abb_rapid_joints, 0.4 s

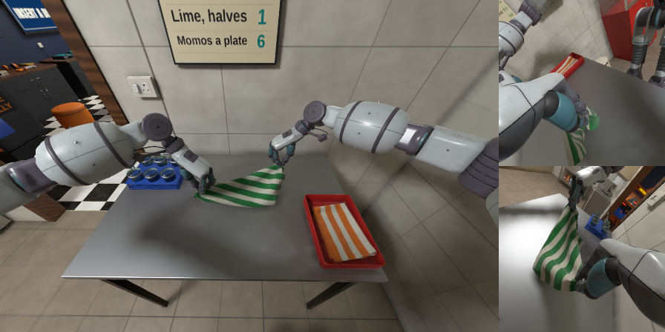R joints 97 45 -88 88 112 -61 -56, 727 -137 1002, 1 -1 -100, 1 100 -1, 0, tips 22 45 153, 30 63 155, 6 64 154. L joints 81 57 -68 110 108 -74 -60, 563 177 1019, 1 0 -100, 29 96 0, 0, tips 21 -45 154, 30 -62 155, 5 -61 154. Torso joints 522. Base. Head 0 43. Camera 167 0 1502, 73 0 -68, 0 -100 0
T_ROB_R: MoveAbsJ [96.6,44.9,-88.0,87.5,112.4,-60.6,-56.1], vmax, fine, tool0;
T_ROB_R: g_MoveTo 0.0;
T_ROB_R: Set_thumb [22.1,44.9,153.5];
T_ROB_R: Set_index [30.3,63.2,155.1];
T_ROB_R: Set_middle [6.2,63.9,153.9];
T_ROB_L: MoveAbsJ [80.6,57.2,-68.5,110.1,108.0,-74.1,-60.4], vmax, fine, tool0;
T_ROB_L: g_MoveTo 0.0;
T_ROB_L: Set_thumb [20.8,-45.0,153.8];
T_ROB_L: Set_index [30.5,-62.5,154.9];
T_ROB_L: Set_middle [5.3,-60.6,154.1];
Set_torso [522.4];
Set_base [0.0,0.0,0.0];
Set_head [0.0,43.0];

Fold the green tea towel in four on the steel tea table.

T_ROB_R: MoveAbsJ [100.9,52.0,-87.4,102.0,110.1,-60.1,-43.3], vmax, fine, tool0;
T_ROB_R: Set_thumb [25.9,79.1,138.5];
T_ROB_R: Set_index [28.2,39.3,144.1];
T_ROB_R: Set_middle [6.7,54.3,148.3];
T_ROB_L: MoveAbsJ [83.1,61.0,-65.4,116.3,112.2,-77.5,-57.3], vmax, fine, tool0;
T_ROB_L: Set_thumb [25.0,-80.0,138.7];
T_ROB_L: Set_index [28.1,-39.0,143.9];
T_ROB_L: Set_middle [6.7,-50.8,148.8];
Set_base [0.0,0.1,0.0];
